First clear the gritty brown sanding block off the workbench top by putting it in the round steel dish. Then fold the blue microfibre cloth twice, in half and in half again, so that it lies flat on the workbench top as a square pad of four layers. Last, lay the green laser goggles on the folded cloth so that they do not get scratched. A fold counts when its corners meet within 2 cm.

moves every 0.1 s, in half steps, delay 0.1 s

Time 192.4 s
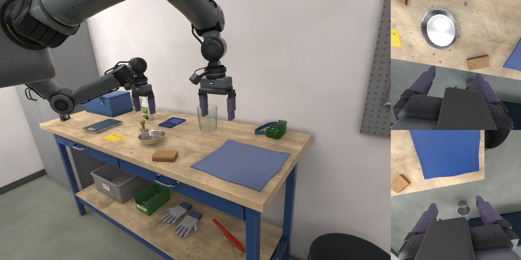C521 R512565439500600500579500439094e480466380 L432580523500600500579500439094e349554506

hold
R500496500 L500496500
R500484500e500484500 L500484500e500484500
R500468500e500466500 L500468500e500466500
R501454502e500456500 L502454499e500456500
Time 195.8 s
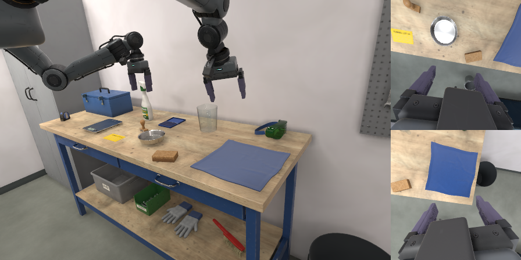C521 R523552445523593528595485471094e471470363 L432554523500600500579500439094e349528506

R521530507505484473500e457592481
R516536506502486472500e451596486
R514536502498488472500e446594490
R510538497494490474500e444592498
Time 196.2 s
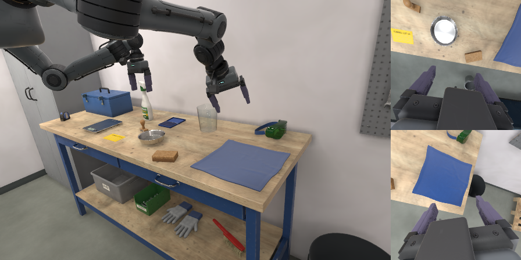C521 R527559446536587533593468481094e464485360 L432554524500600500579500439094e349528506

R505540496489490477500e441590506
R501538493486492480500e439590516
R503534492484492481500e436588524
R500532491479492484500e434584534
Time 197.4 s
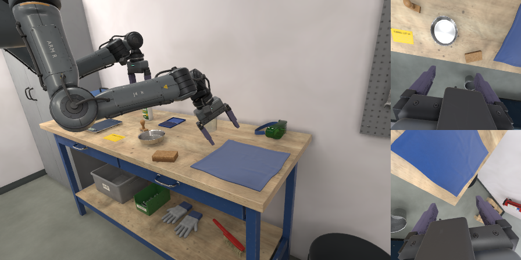C521 R516584442543590505587457524094e424534385 L432553524500600500579500439094e349528506

R433538517483480524500e451524564
R430534520485480525500e454518562
R432528524490480525500e460514559
R436524524494480525500e464510555
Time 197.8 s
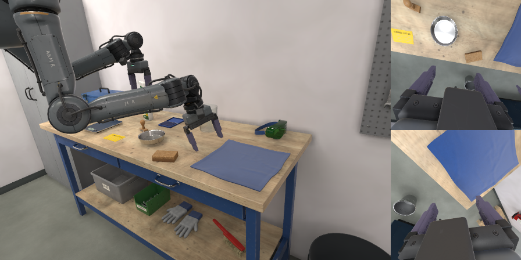C521 R499592447523597499588480543094e410541403 L432554524500600500579500439094e349528506

R439520525495480522500e468506549
R443516525497482521500e471502541
R450512522500484518500e475500536
R459508520501486515500e482500531
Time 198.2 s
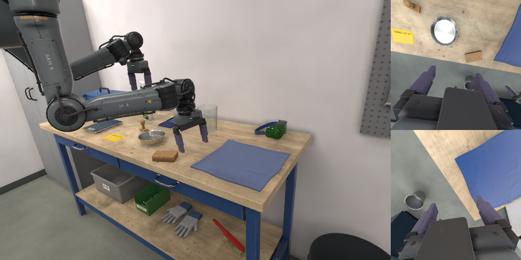C521 R487596452507600500583494555094e404542413 L432553524500600500579500439094e349528506

R468506516499488512500
R477504511500492509500
R487502506
hold
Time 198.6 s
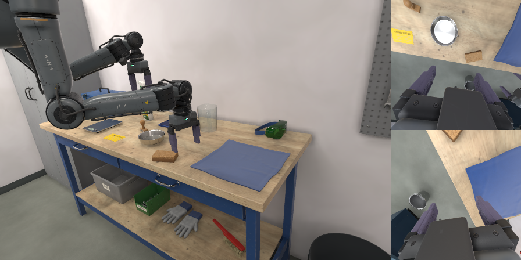C521 R481597455500600500580500560094e401542416 L432554524500600500579500439094e349528506

hold
hold
B501499500
B504494498
B509488496
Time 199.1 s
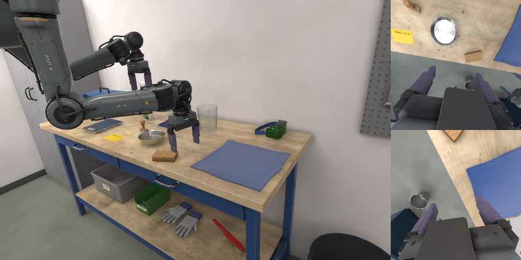C521 R481597455500600500580500560094e401542416 L433554524500600500579500439094e349528506

B514480494
B519474493
B523468491
B527462489
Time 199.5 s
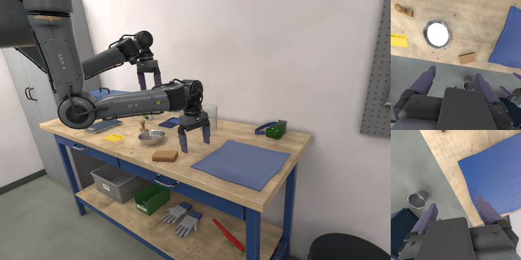C521 R493597451500600500581500559094e411542415 L446554521500600500578500437094e360528506

B530457488
B533453487
B536449486
B537447485
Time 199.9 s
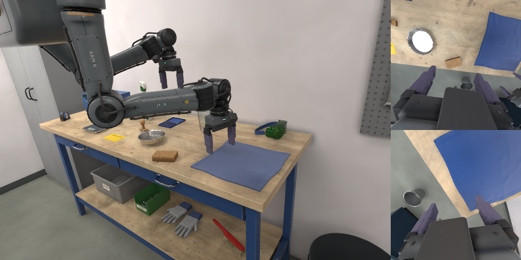C521 R517597445500600500583500555094e432542412 L473554516500600500575500434094e385528504

B539445484
B540444484
B540443484
B539444484
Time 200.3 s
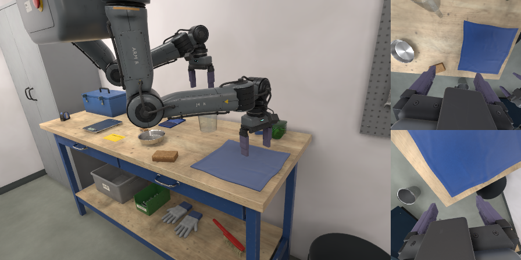C521 R548597435500600500586500551094e460542406 L506553509500600500572500431094e418528501

B538446484
B536448485
B534451486
B531456487
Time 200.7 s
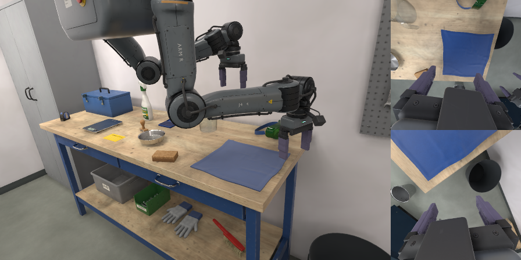C521 R576597424500600500588500547094e488542399 L538553499500600500569500427094e450528496

B528461489
B525466490
B521471492
B516477494
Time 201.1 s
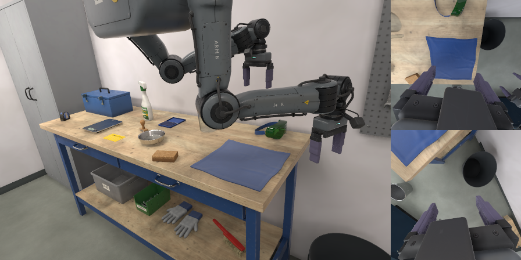C521 R596597415500600500590500544094e508542393 L561553492500600500566500425094e474528491

B511484495
B506491497
hold
hold
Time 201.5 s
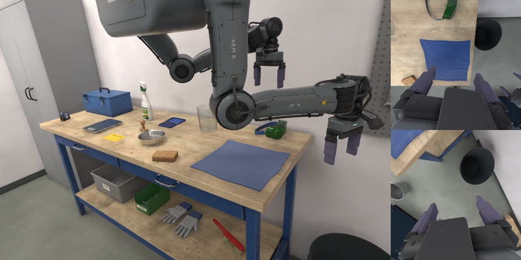C521 R603597412500600500590500543094e517542390 L569553489500600500565500424094e484528489

L484518503500502500500
L470540506
L452562507500504500500
L441576511500506500500
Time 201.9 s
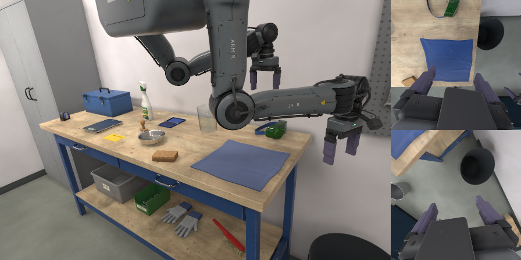C521 R602597412500600500590500543094e516542390 L564559490500600500564500424094e480530489

L435584512500506500500
L433584512500506500500
L428580512500508500500
L421574511500512500500
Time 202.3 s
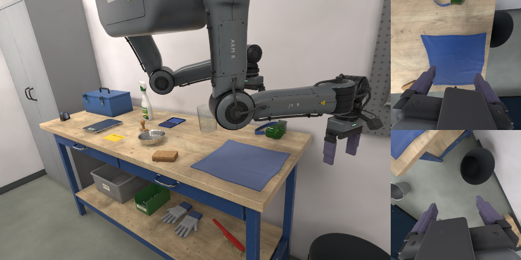C521 R603597412500600500590500543094e516542390 L549577493500600500560500420094e463537487

L414566510500516500500
L409560509500518500500
L403550507500522500500
L401542506500524500500
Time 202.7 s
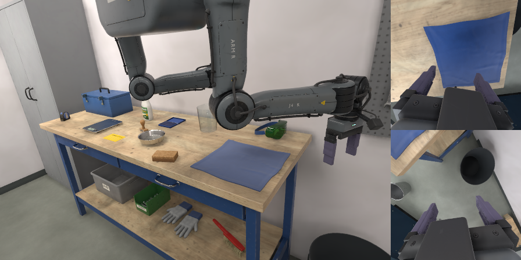C521 R603597412500600500590500543094e517542390 L530592495500600500550500413094e443541484

L398534505501526502500
L395530504501530502500
L393528505500530500500
L393528503500530500497
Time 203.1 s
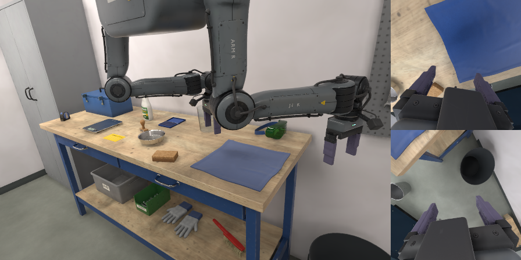C521 R603597412500600500590500543094e517542390 L504600496500600500527500404094e416539476

L394526502500530500500
L395526504500530500500
L395528504500528500500
L395528504500528500500
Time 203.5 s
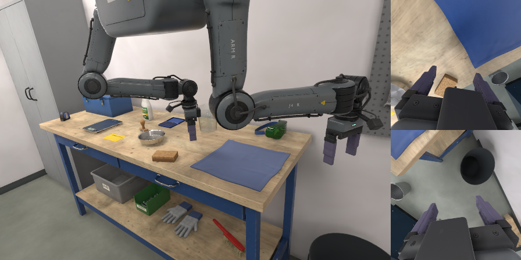C521 R603597412500600500590500543094e517542390 L484605497500600500507500400091e402533467

L395532504501530502500
L400538504501530502500
L417548507500526500500
L435554507500522500500
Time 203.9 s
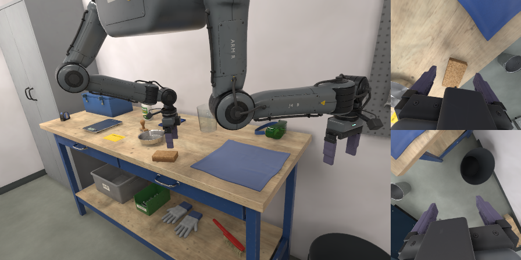C521 R602597412500600500590500543094e516542390 L459614498500600500483500402091e391522453

L459544507502514499500
L476526505502508499500
L490512503
hold
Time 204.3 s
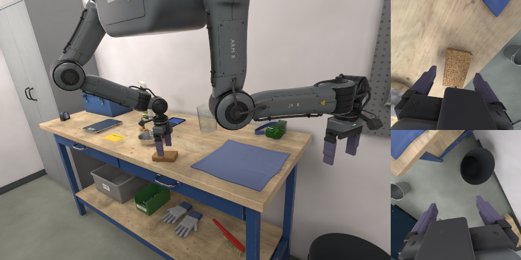C521 R603597412500600500590500543094e516542390 L453621499500600500475500403091e388521455

hold
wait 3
L502500499
L504500498
L502500499
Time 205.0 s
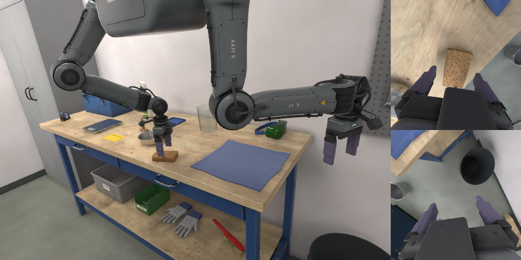C521 R603597412500600500590500543094e516542390 L453621499500600500475500403091e388521455

hold
hold
L502520499498500501495
L504538498498500501493
L504542498
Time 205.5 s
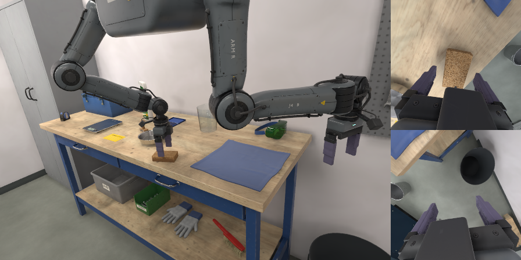C521 R602597412500600500590500543094e516542390 L453623499500600500475500403091e389522456

L502536499
L500522500
hold
hold
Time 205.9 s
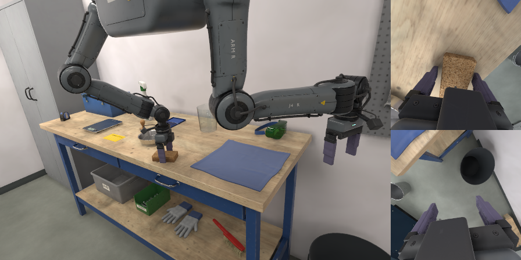C521 R603597412500600500590500543094e516542390 L454630498500600500475500403084e391524459

L499500498500500500460
L500500500500500500460
L500500500500500500460
hold
L500500500500500500462
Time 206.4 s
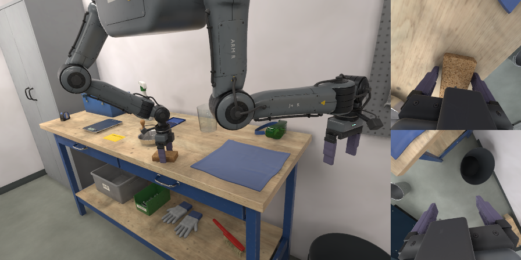C521 R603597412500600500590500543094e516542390 L454630498500600500475500403066e391524459

hold
hold
hold
L500496500
L500480500
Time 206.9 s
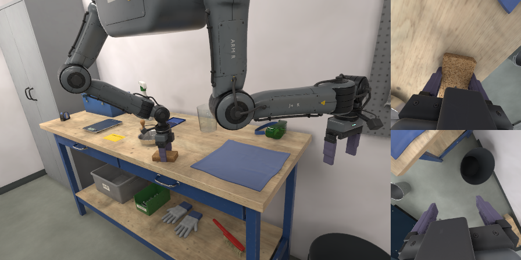C521 R603597412500600500590500543094e516542390 L454630498500600500475500403061e391524459

L500458500
L497434504e491480467
L494420514e501482451
L482434542
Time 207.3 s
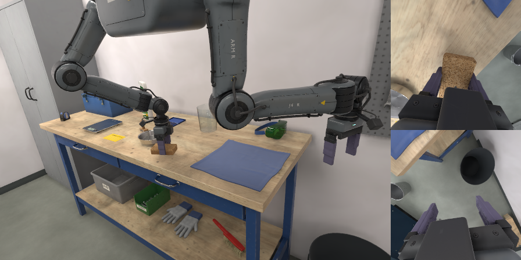C521 R603597412500600500590500543094e517541390 L454619499500600500475500403061e389522455

L469454570
L461476585
L458494589
L456500592
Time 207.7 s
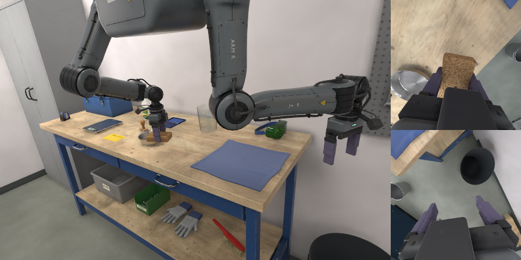C521 R603597412500600500590500543094e516542390 L447610514500600500475500403061e403525444

L457500594
L458500592
L458500592
L458500593
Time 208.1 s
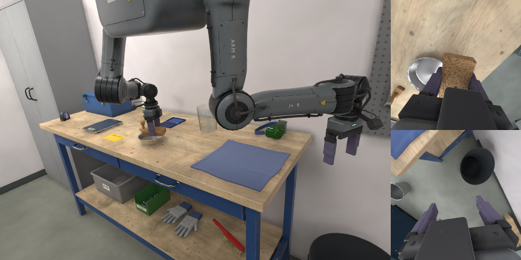C521 R603597412500600500590500543094e516542390 L436611537500600499475499403061e425538458

L461502590
L468518571
L476534547
L486534522
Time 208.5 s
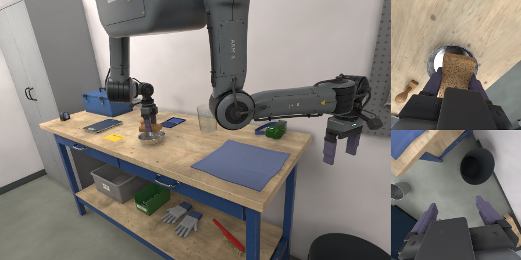C521 R603597412500600500590500543094e516542390 L429615553500600499475499403061e422540474

L496524506
L502512499
hold
hold
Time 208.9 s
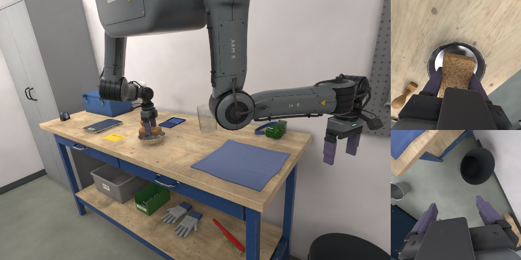C521 R603597412500600500590500543094e516542390 L429618553500600500475499403061e418539475

hold
L502502499
L502506499
L501508497
L501508497
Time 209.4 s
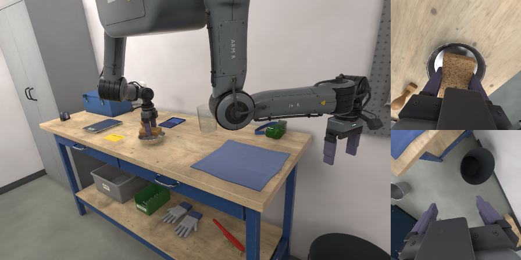C521 R603597412500600500590500543094e516542390 L429619553500600500475500403061e417539475

L502508499
L502510499
L500510500
L500510500
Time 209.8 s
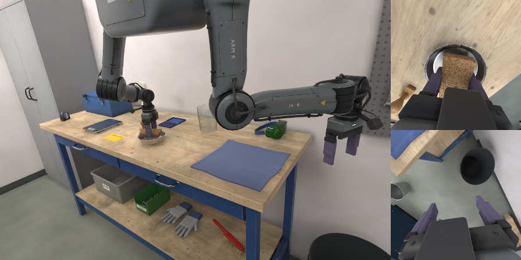C521 R603597412500600500590500543094e516542390 L429621553500600500475500403061e415538475

L500510500
L500512500
L500512500
L500510500
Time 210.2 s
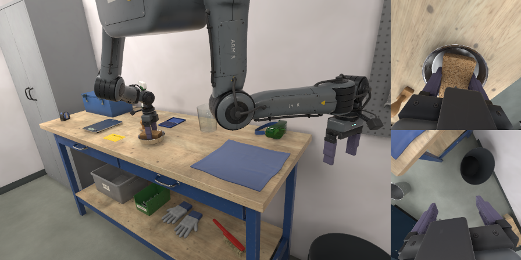C521 R603597412500600500590500543094e516542390 L429624553500600500475500403061e414538476

L500510500
L498510501
L497512499
L500500500
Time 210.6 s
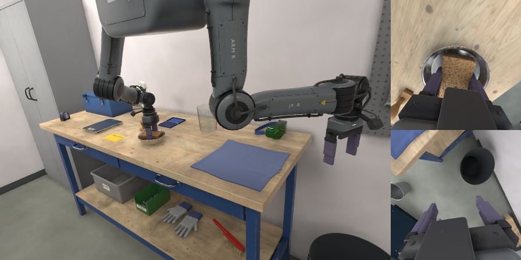C521 R603597412500600500590500543094e517542390 L430625553499600500475500403061e412538476

hold
hold
L498500501
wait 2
R495502522500496500500 L497500499500500500515
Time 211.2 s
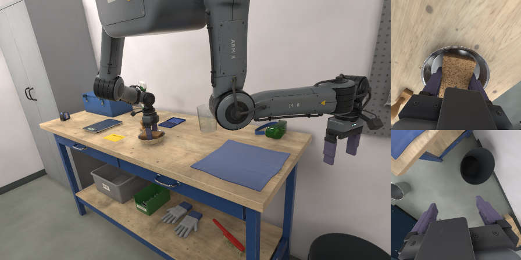C521 R603597412500600500590500543094e516542390 L430625553500600500475500403061e413538476

R490502540500492500500 L498496501
R492502530 L500478500
L505458497
R502500499 L532450484500506500500
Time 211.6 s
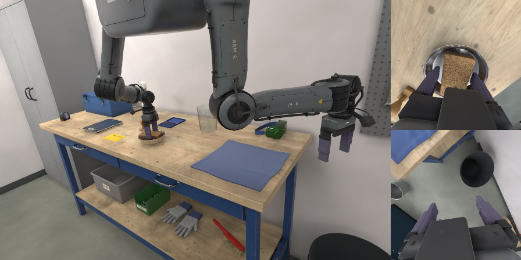C521 R601597418500600500589500546094e517542390 L430622553500600500475500403076e414538476

L563454474500510500500
L585466465500512500500
L598478464500512500495
L602490462500514500500
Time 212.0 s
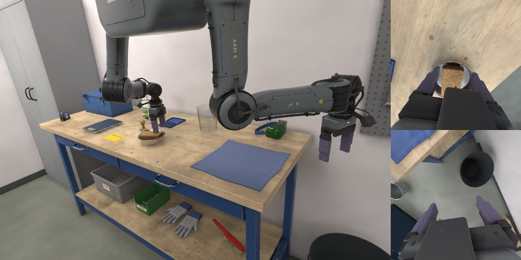C521 R602597417500600500589500546094e517542390 L444613547500600500468500405076e422540470

R499500507500498500500 L602496464499514498492
R493502541500492500500 L601500465499512498500
R487504579500486500500 L602502467500512500496
R483504599500482500500 L602502467500512500500
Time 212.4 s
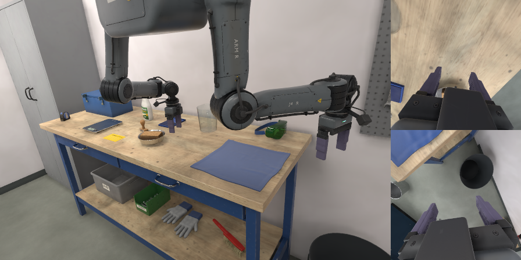C521 R601598424500600500587500550094e518542390 L467612539500600500459500409064e423540469

R481506603500480500500 L603502466499512498497
R482506602500482500500 L602502464499512498500
R482510602503482501492 L602500467500512500496
R483520599503482501500 L601502469500512500500
